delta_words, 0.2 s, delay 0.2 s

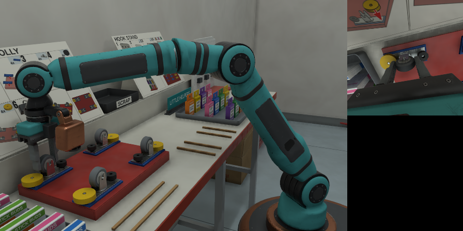R -351 369 785, -1 100 0, 46 0 89, 48. Base. Camera 447, -1 30 95, 100 2 0

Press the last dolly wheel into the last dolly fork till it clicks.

R right 1 up 3 near 1 open 15 B500500500
